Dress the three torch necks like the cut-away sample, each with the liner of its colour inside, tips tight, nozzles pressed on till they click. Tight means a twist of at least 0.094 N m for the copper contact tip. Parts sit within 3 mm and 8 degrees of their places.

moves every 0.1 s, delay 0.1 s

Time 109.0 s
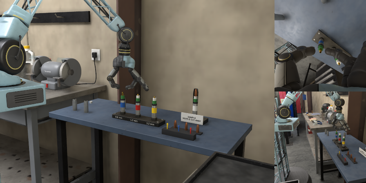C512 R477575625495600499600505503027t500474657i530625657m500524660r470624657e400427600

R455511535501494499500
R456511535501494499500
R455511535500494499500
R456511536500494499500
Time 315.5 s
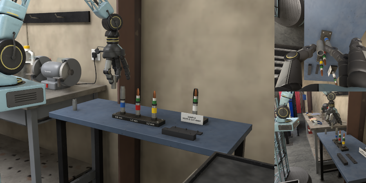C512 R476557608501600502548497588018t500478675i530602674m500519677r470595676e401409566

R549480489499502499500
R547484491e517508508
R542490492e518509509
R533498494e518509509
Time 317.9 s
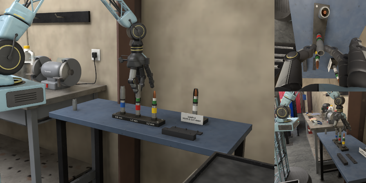C512 R501570604504600503550495587017t500479675i530601674m500519677r470595676e420420576

R499511500
R499513499
R500516499500500500500
R500515499
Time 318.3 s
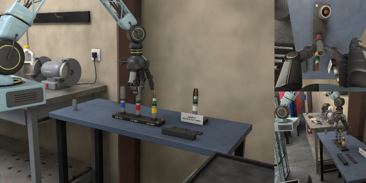C512 R501573603504600503549495587017t500479674i530601674m500520677r470595676e422422576

R499511500
R499507500
R500505500
R500502500
R500500500
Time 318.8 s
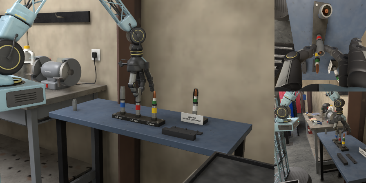C512 R501574603504600504549495587017t500479674i530601674m500519677r470595676e422422576

R500499500
R499498500
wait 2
R500500500t500513496i500503498m500480492
Rt500500499i500501500m500499500
R500501500t500499500m500501500
hold
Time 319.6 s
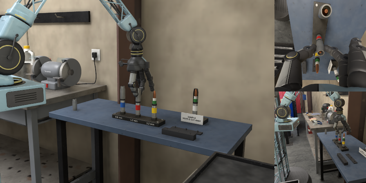C512 R501573604504600503550495587021t500477675i530601674m500521678r470595676e422422576

Rt500500499
R500499500t500499500m500501500r500502499
R499493500t500495500i500505497m500505500r500507497
R499485500t500491501i500513491m500509500r500518490
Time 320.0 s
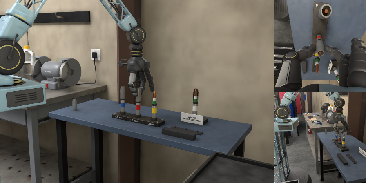C512 R501573604504600503550495587025t500475675i530603673m500523678r470597675e422421576

R495478502500499500500i500515489m500507500r500519488
R491476504t500496501i500510493m500503500r500517488e481490496
R484478508500498500500i500511491r500512491e478489496
R477482513i500508493
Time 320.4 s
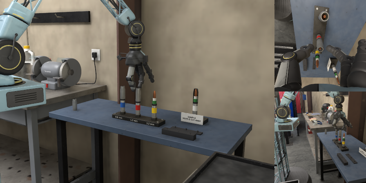C512 R498564605504600504548495587038t500468676i530618662m500530678r470619662e415417574

R471487516499497500500r500505496
R465491519499497501500i500503497r500504497
R458496523499496501500
R452500526500496501500
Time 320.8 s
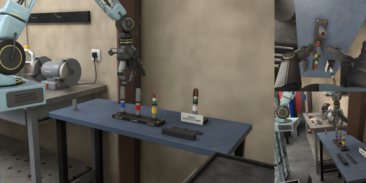C512 R484560613504600503545495589038t500468676i530624657m500530678r470625657e406413572

R449504527500495501500
R448506528499494501500
R448507529499494500500
R447508528499494501500
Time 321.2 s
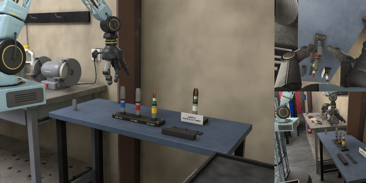C512 R463562624503600502538496593038t500468676i530624657m500530678r470625657e397411573

R448507528500494501500
R448507528500493501500
R448508528500494501500
R448509528500494501500e481501511
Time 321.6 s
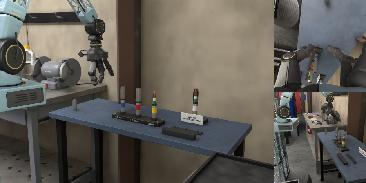C512 R442565635503600502530497595038t500468676i530624657m500530678r470625657e390411576

R450511527500494501500
R451513526500495501500
R456516523500496501500
R462519520500496501500
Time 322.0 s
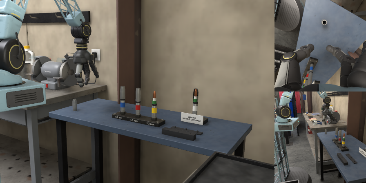C512 R423570645502600502523498597038t500468676i530624657m500529678r470625657e383412582

R470521516
R477523512501498501500
R484526509501498500500
R490527505
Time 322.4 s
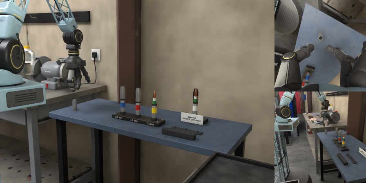C512 R413580651501600502519498598038t500468676i530624657m500529678r470625657e381417590

R495524503500499500500
R499518501
R501510499
hold
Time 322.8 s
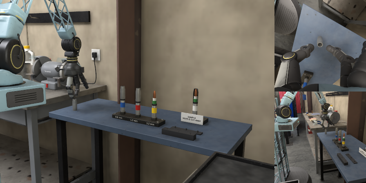C512 R412588652501600502519498598038t500468676i530624657m500529678r470625657e382421596

R500500500
hold
hold
R500507500
R500515499501500501500
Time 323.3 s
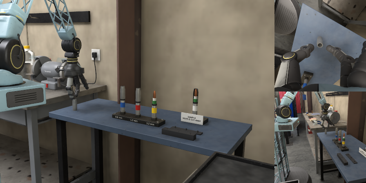C512 R412589652501600502519498598038t500468676i530624657m500529678r470625657e383421597

R501521500
R501521500t500502500m500498500
R500517500t500502499m500497499
R500513500t500507498i500496504m500489497r500496504
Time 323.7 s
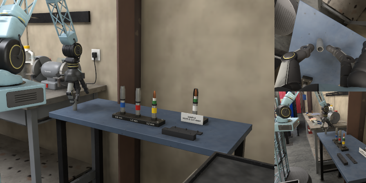C512 R412597652501600502519498598035t500469676i530624657m500528678r470625657e386425602

R500508500t500503500i500501500m500498500r500499500
R500506499t500503500m500498501r500501499
Rt500503501i500501499m500499502
Rm500497501
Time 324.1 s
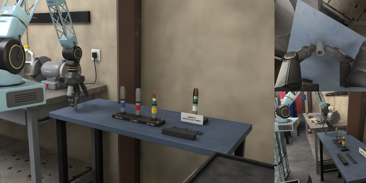C512 R412599652501600502519497598027t500474675i530623658m500524678r470625657e388427604

Rt500504500m500495500
Rt500505500m500494500
Rt500503499m500495498r500499501
Rt500509497i500499501m500484494r500494505
Rt500516493i500495504m500474488r500493506
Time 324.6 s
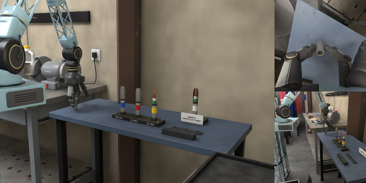C512 R412599652501600503519497598022t500476676i530622659m500521678r470625657e388427604

R500496500t500518493i500492507m500472487r500493506
R501489500t500519493i500492507m500472487r500492506
R503480498i500492506r500492506
R506474495r500492506e491485482
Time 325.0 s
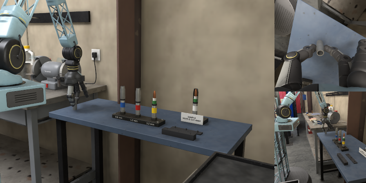C512 R412597652501600503519497598019t500478675i530614666m500520678r470615665e387425601

R510471491i500496503r500492505e493483478
R515472487m500472487r500492505e498484476
R521474482e504485474
R527475477499499500500r500494503e507485472
